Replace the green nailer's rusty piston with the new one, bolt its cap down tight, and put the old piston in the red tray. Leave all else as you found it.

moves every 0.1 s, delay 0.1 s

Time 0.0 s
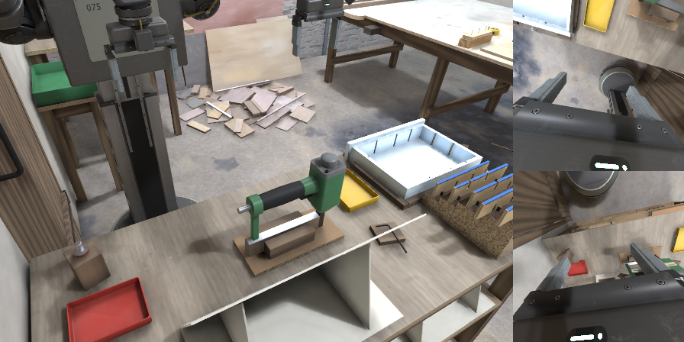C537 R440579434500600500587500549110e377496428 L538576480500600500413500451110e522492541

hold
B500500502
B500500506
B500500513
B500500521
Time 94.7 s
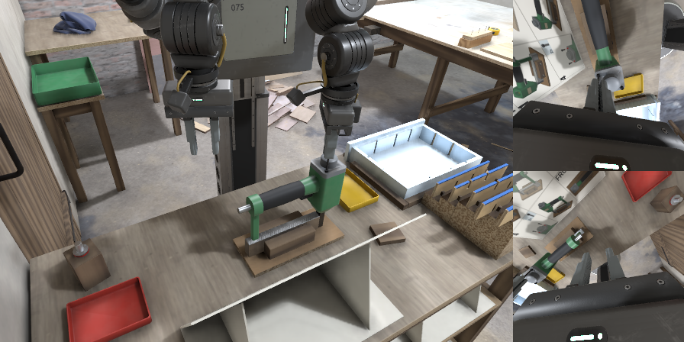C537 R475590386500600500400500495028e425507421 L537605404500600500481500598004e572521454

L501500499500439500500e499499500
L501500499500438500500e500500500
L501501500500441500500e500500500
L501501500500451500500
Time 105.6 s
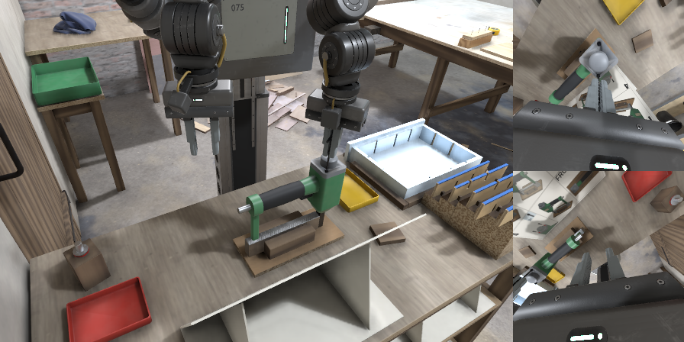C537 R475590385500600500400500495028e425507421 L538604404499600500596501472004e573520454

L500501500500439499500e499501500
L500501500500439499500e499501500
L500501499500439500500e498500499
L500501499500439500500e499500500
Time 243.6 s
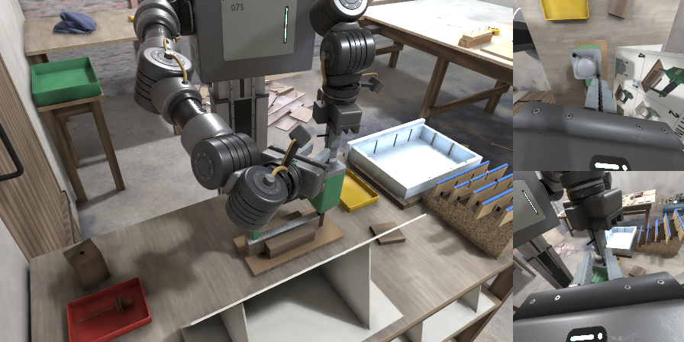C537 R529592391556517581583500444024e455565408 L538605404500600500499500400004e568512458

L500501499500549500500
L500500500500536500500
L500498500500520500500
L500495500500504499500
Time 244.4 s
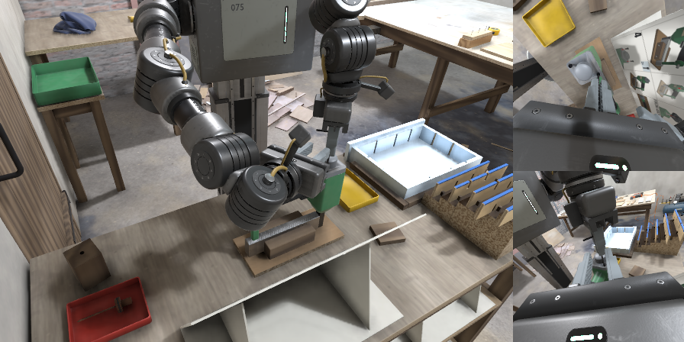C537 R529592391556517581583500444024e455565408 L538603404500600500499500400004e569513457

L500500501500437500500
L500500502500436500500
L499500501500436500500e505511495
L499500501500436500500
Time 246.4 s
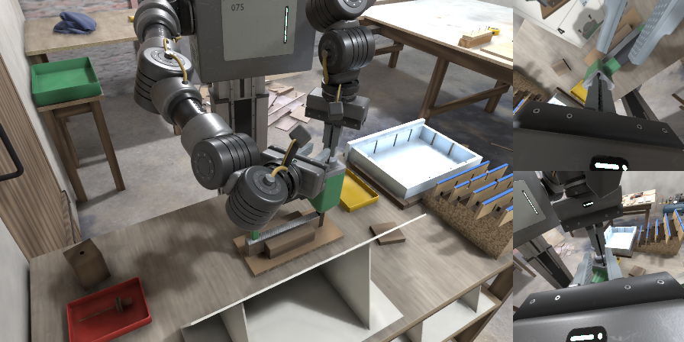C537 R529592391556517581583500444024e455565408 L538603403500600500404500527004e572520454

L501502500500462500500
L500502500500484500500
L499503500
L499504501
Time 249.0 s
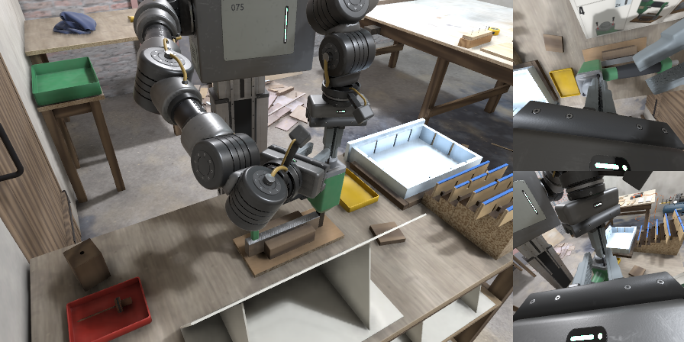C537 R529592391556517581583500444024e455565408 L538604403500600501400500493004e572522453

L500501500
hold
hold
L500501500500524500500
L499501501500547500500
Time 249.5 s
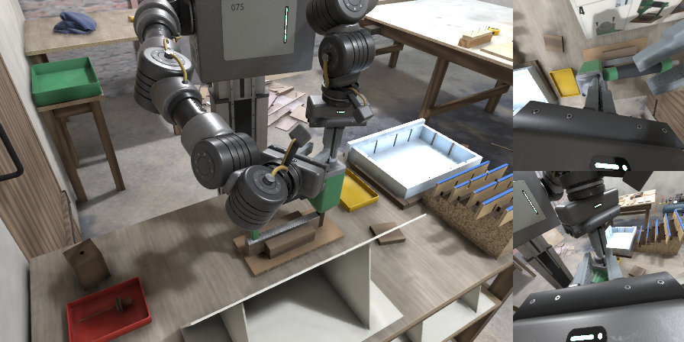C537 R529592391556517581583500444024e455565408 L538605403500600500400500496004e572522454

L499501501500559500500
L500501501500560500500e493485506
L500501501500562500500
L500501501500561499500
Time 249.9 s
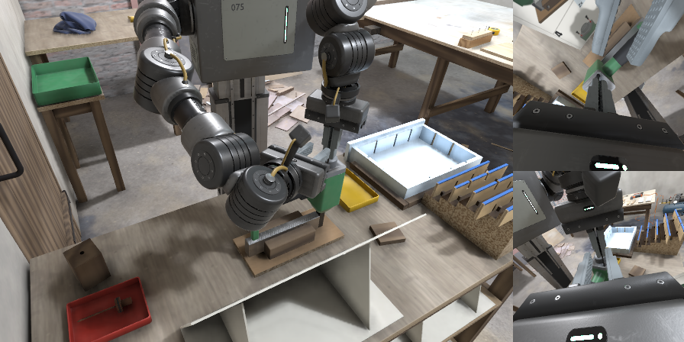C537 R529592391556517581583500444024e455565408 L537605403499600500429499570004e570516456

L500501501500560499500
L500501502500561499500
L500501501500561500500e498496502
L500501501500561500500e499499500
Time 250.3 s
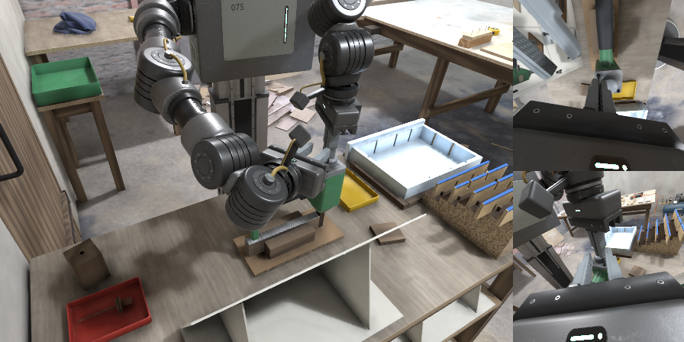C537 R529592391556517581583500444024e455565408 L537605404500600500506500600004e568512457

L500501501500561500500e500500500
L501501501500561500500e500499501
L501501501500561500500e502501500
L501501501500560500500e501501500
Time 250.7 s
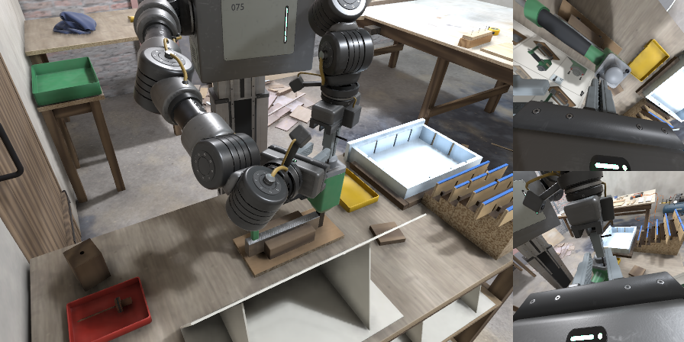C537 R529592391556517581583500444024e455565408 L537605404500600500579500561004e568512458

L501501501500561500500e501501500
L501501501500560500500e501501500
L501501500500561500500e501501499
L501501500500560500500e500501499
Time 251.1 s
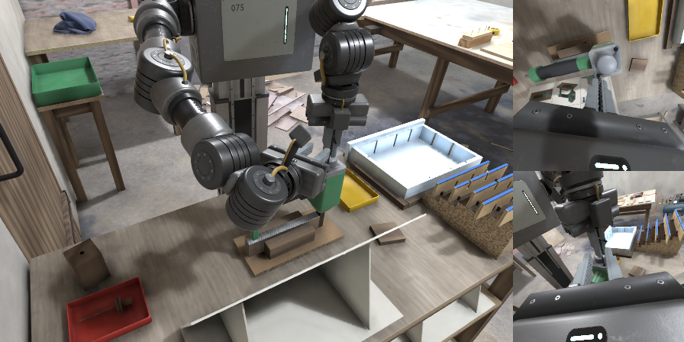C537 R529592391556517581583500444024e455565408 L538605404500600500598500481004e568512458

L501501500500561500500e499499500
L501501500500561500500e499500500
L501501500500561500500e500501499
L500501500501560500500e500503498
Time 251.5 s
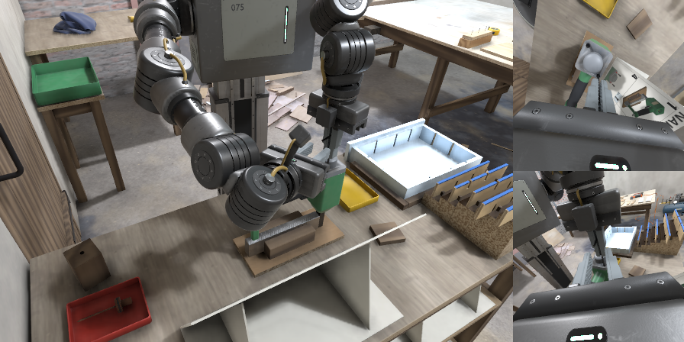C537 R529592391556517581583500444024e455565408 L538605404500600500550500414004e568512458

L500501500501561500500e499503498
L500501500500559500500e498501499
L500501500500549500500e500502499
L500500500500536500500
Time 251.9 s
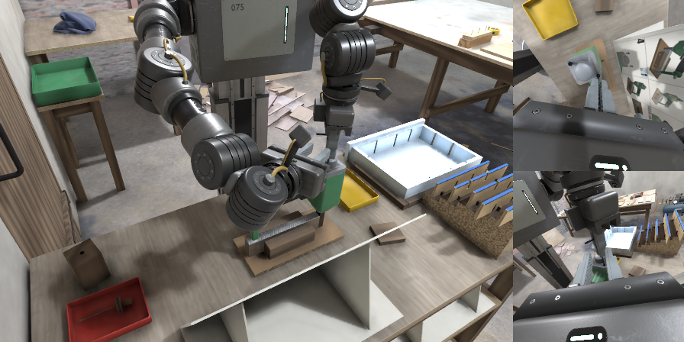C537 R529592391556517581583500444024e455565408 L538605404500600500471500404004e568512458

L500498500501520500500
L500495500500504500500
L500494501500477500500
L500495501500452500500
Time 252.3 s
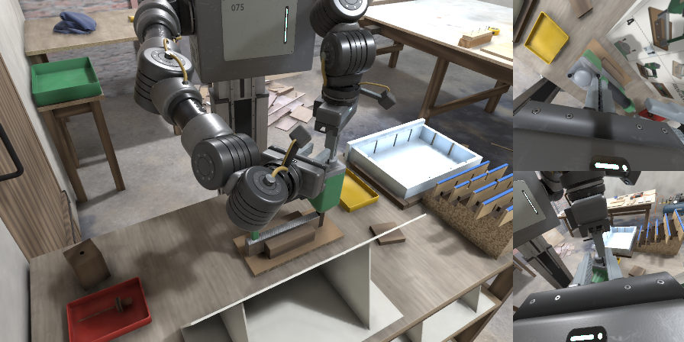C537 R529592391556517581583500444024e455565408 L538604403500600500452500412004e568512458

L500499502500439500500
L500501501500437500500
L500501500500438500500
L500500500500437500500
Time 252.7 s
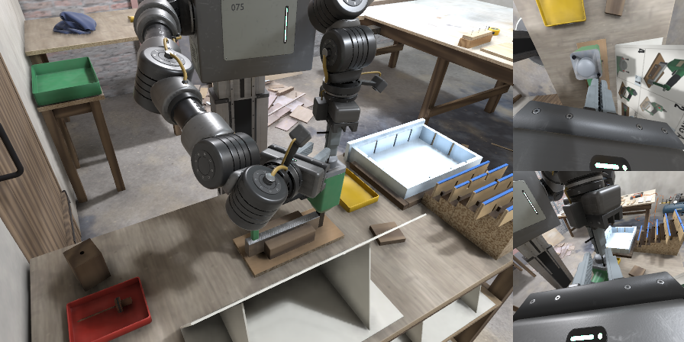C537 R529592391556517581583500444024e455565408 L538603404500600500533500405004e572517455

L499499501500437500500e502508496
L499500501500437500500e500504498
L499499501500437500500e498500499
L499500500500436500500e499500500
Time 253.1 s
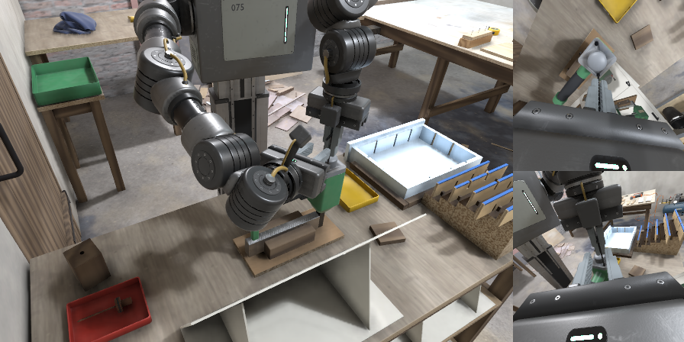C537 R529592391556517581583500444024e455565408 L538603404500600500593500464004e573520455

L499500500500436500500e499500500
L499500501500437500500e499501499
L499500501500437500500e499499500
L500500500500436500500e499500500
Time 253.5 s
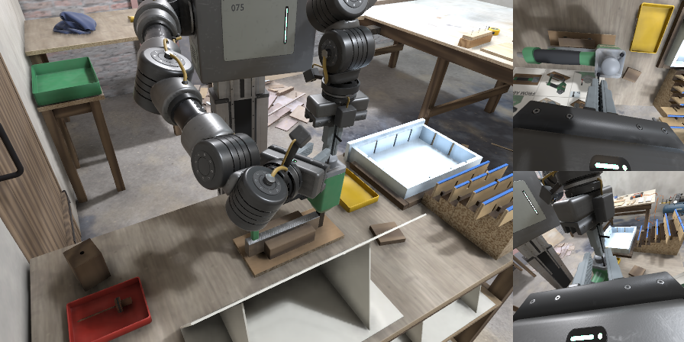C537 R529592391556517581583500444024e455565408 L537603404500600500586500551004e572520454

L500500499500437500500e499501499
L499499499500436500500e499500500
L500500499500437500500e499500500
L500500500500437500500e499500500
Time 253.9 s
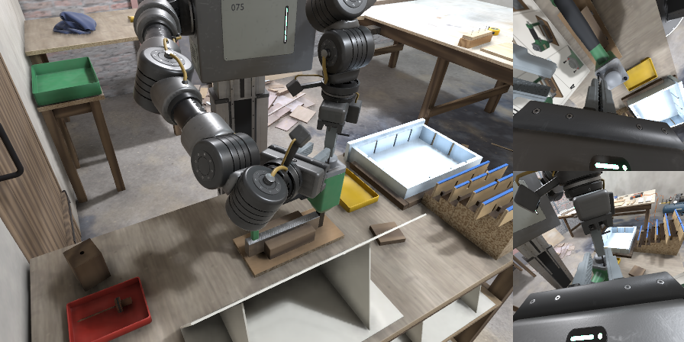C537 R529592391556517581583500444024e455565408 L537603404500600500515500599004e572520454

L500500500500437500500e499500500
L500499500500437500500e499499500
L501500499500437500500e499500500
L501500500500436500500e500501500
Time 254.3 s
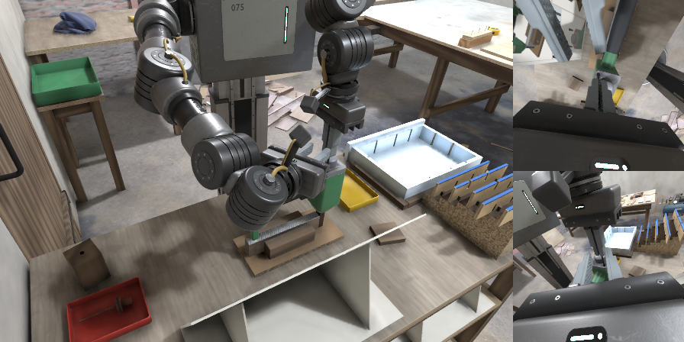C537 R529592391556517581583500444024e455565408 L537603403500600500433501574004e571520454

L500500500500437500500e501500501
L500500501500440501500
L501501501500461500500
L501503501500483500500
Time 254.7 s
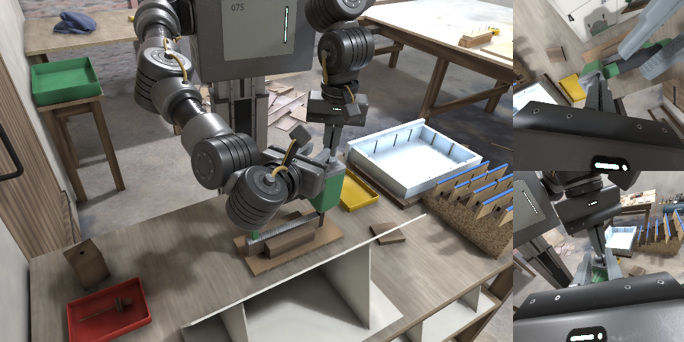C537 R529592391556517581583500444024e455565408 L538603403500600500400500500004e573521454

L500503500
L499503499
L499504499
hold
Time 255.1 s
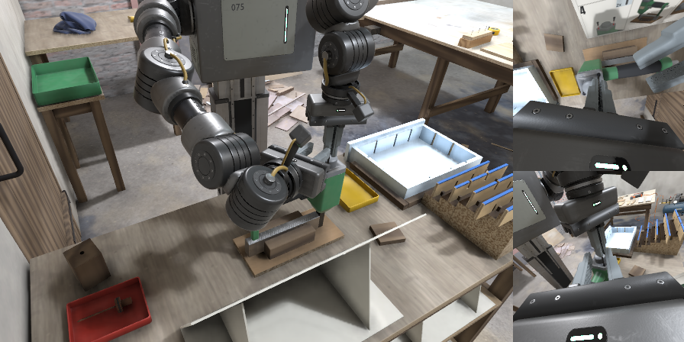C537 R529592391556517581583500444024e455565408 L538604403501600500400501493004e572522453

hold
L500502499
L500501499
L499501499
L499501499
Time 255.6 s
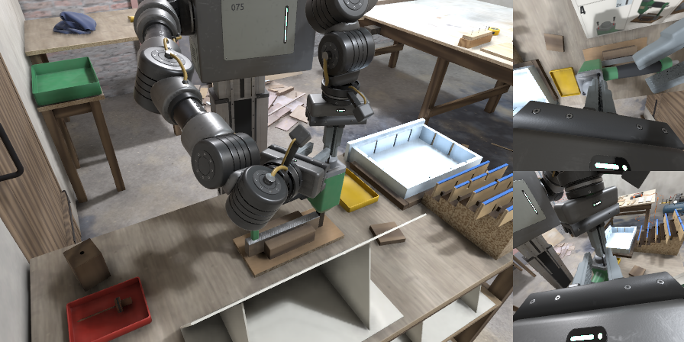C537 R529592391556517581583500444024e455565408 L538604403500600500400500493004e572522453

hold
L499502499
L499502500e499498501
L500503500
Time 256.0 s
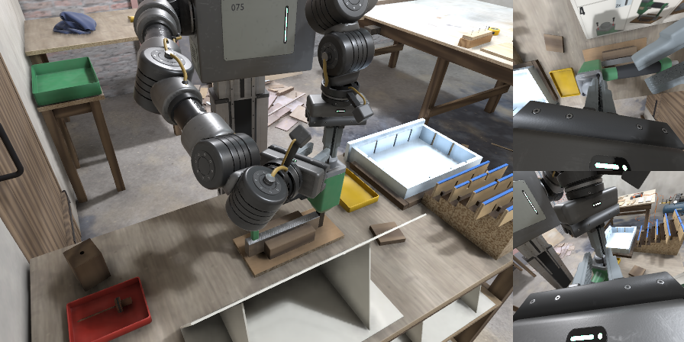C537 R529592391556517581583500444024e455565408 L538605403501600500400501493004e572522453

hold
hold
L500501500500524500500
L499501500500548500500
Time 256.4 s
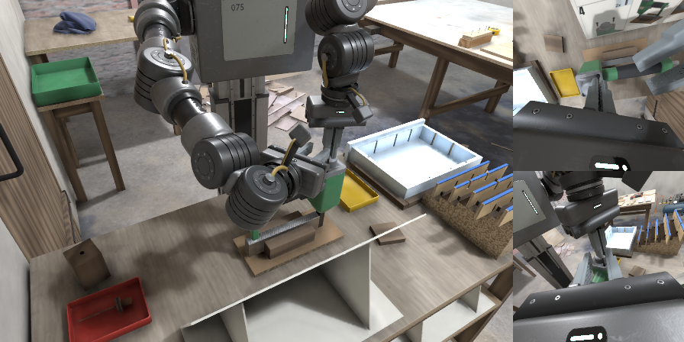C537 R529592391556517581583500444024e455565408 L538605403500600500400500496004e572521454

L499501501500560500500e494487505
L499501501500561500500
L499501501500561500500
L499501501500561500500e491486506
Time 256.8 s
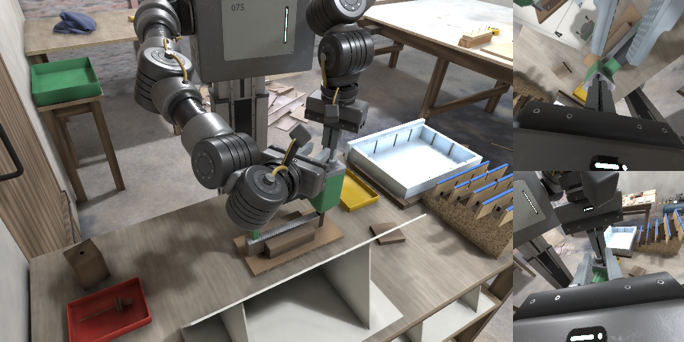C537 R529592391556517581583500444024e455565408 L537605403500600500428500570004e570516456

L499501501500562500500
L499501501500560500500e494493503
L500501501500561499500e499499500
L500501501500561500500e502502499
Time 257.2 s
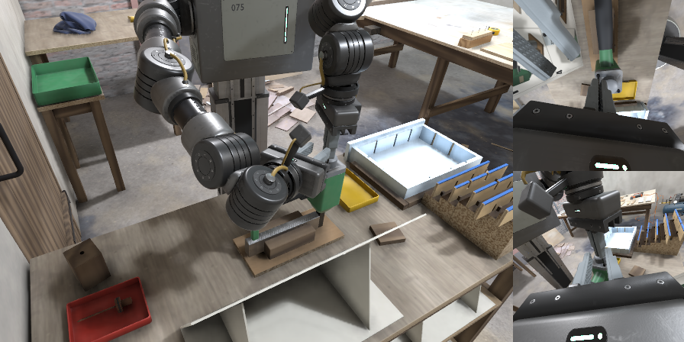C537 R529592391556517581583500444024e455565408 L537605404500600500506500600004e567513457

L500501501500561500500e502501499
L500501501500561500500
L500501501500561500500e500500500
L501501501500561500500e503503499
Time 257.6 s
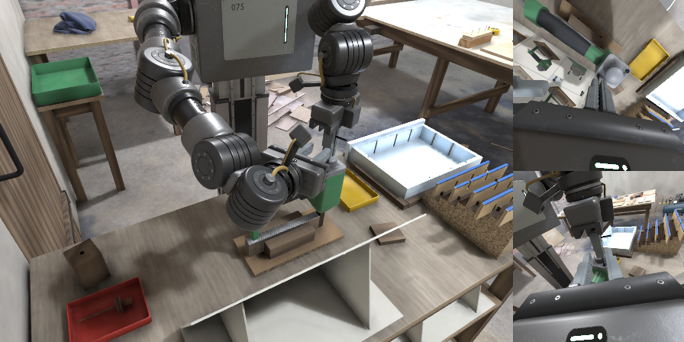C537 R529592391556517581583500444024e455565408 L537605404500600500579500561004e567512458

L501501500501561500500e503503499
L501501500501560501500e501501499
L501501500500561501500e501501499
L500501500500561500500e501501500
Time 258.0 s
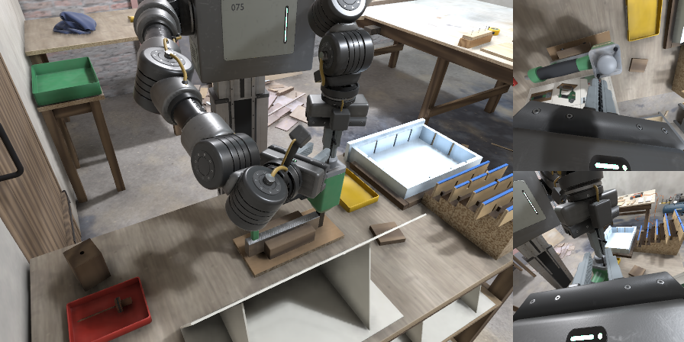C537 R529592391556517581583500444024e455565408 L538605404500600500598500480004e568512458

L500501500500561500500e501502499
L500501499500561500500e501502499
L500501500500560501500e501500500
L500501500500560501500e500500500
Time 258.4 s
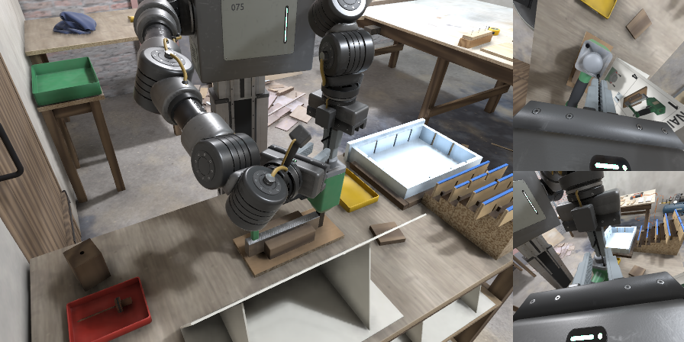C537 R529592391556517581583500444024e455565408 L538605404500600500549500413004e568512458

L500501500500561500500e500501500
L500501500501560500500e501504498
L500501500501550500500
L500500500501536500500
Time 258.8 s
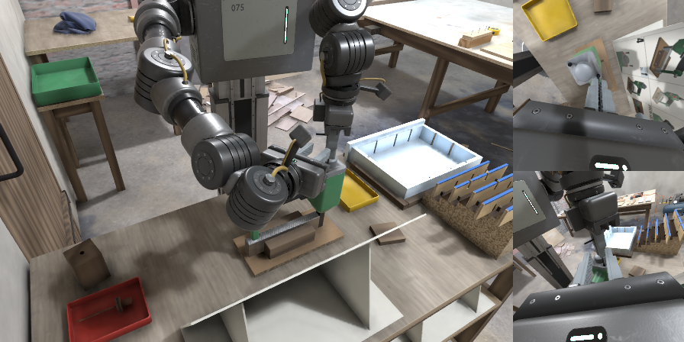C537 R529592391556517581583500444024e455565408 L538605403500600500469500405004e567512457

L500498501500520500500
L500495501500503500500
L500494501500476500500
L500495501500452500500
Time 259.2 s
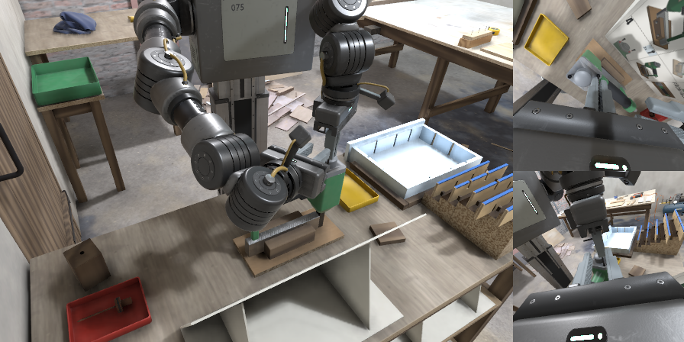C537 R529592391556517581583500444024e455565408 L538604403500600500451500413004e567511458

L500499501500439500500
L500501501500436500500
L500501500500437500500
L500500500500437500500
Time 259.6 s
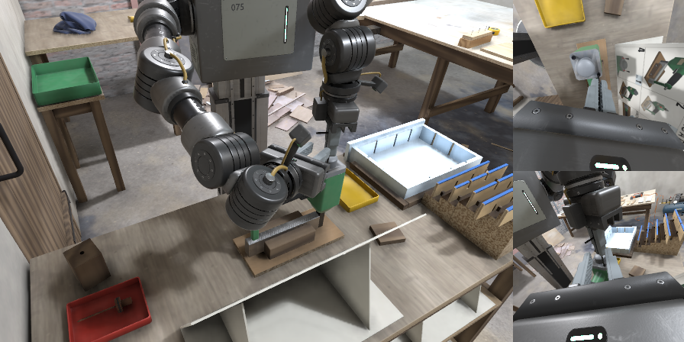C537 R529592391556517581583500444024e455565408 L538604404500600500531500405004e571517456

L500500501500437500500
L499499502500436500500e503505498
L499500501500437500500e500500500
L498500501500437500500e499499500
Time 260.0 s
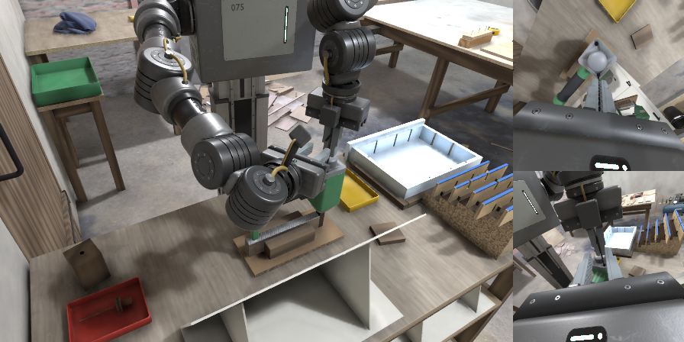C537 R529592391556517581583500444024e455565408 L538604404500600500593500464004e573520454

L498500500500436500500e499500500
L499499500500437500500e498499500
L500499500500436500500e499501499
L500500500500436500500e499500500
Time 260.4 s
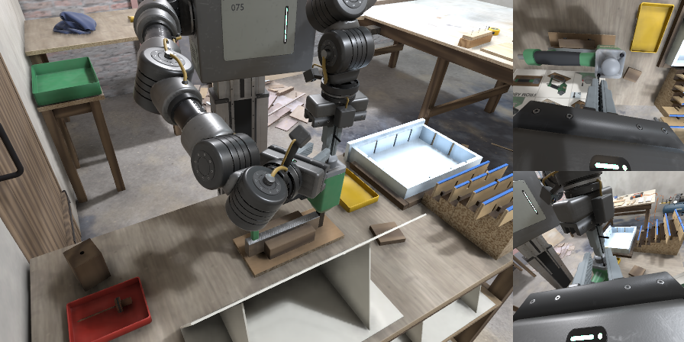C537 R529592391556517581583500444024e455565408 L537604404500600500587500549004e572520454

L500500499500436500500e497499500
L499500499500437500500e497498500
L499499499500438500500e498501499
L500500499500437500500e499501499
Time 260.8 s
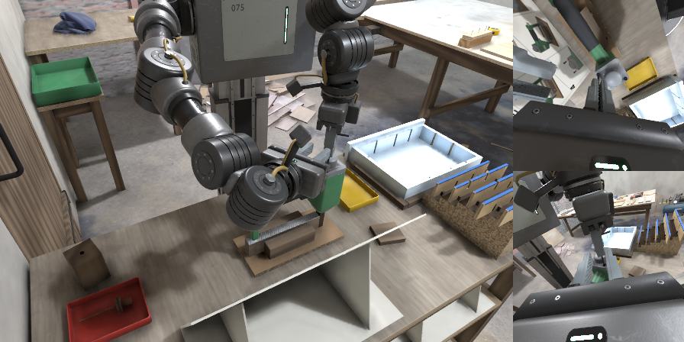C537 R529592391556517581583500444024e455565408 L537603404500600500517500599004e572520454

L501500499500436500500e499500500
L502500499500437500500e500500500
L501500500500437500500e501501500
L501500500500437500500e500500500
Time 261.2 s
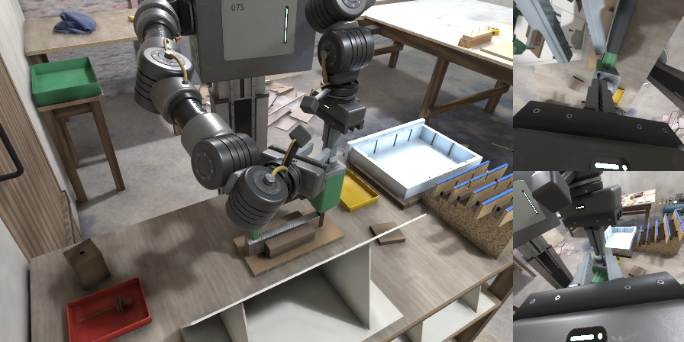C537 R529592391556517581583500444024e455565408 L537604403500600500434500575004e571520454

L501499500500436500500e501502499
L501499500500440500500e501501500
L500501500500461500500
L500503501
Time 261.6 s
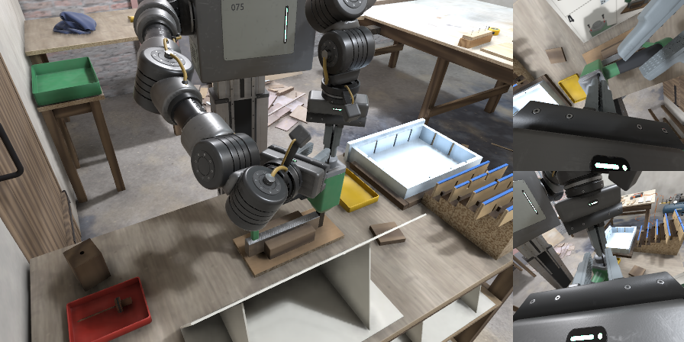C537 R529592391556517581583500444024e455565408 L538603403501600500400501501004e571520454

L500504501500497500500
L500504501
hold
hold
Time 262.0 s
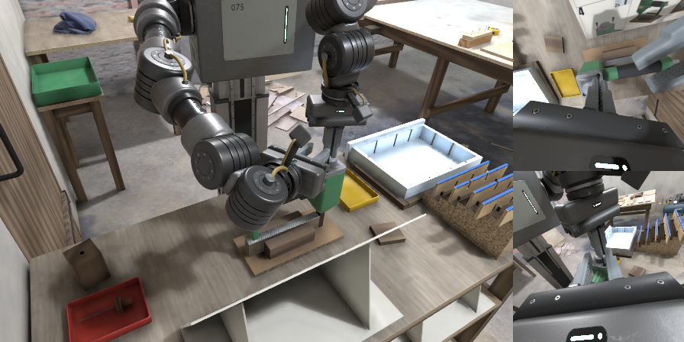C537 R529592391556517581583500444024e455565408 L538605403501600500400501495004e572521454

hold
L500500501500523500500
L499500501500546500500e495489504
L499500501500558500500
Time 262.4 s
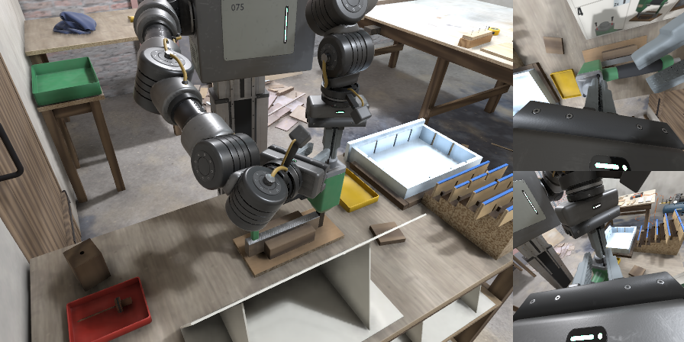C537 R529592391556517581583500444024e455565408 L538605403500600499401500514004e572520454

L499500501501558500500
L499500501501558500500e490486506
L499500501500559500500
L500500501500559500500
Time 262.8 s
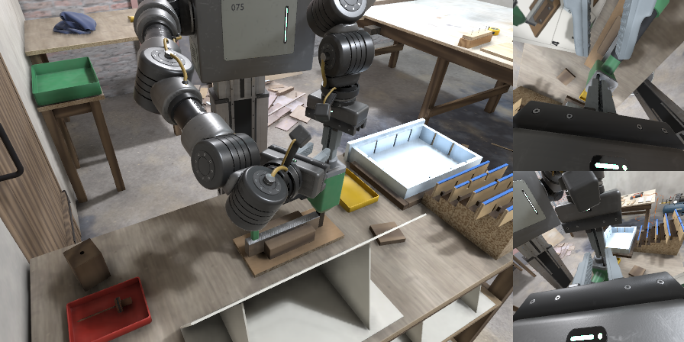C537 R529592391556517581583500444024e455565408 L537605403500600500443500582004e568514457

L500500501500558500500e497495502
L500500501500558500500e499499500
L500500501500558500500e501501500
L500501501499558500500e501501500
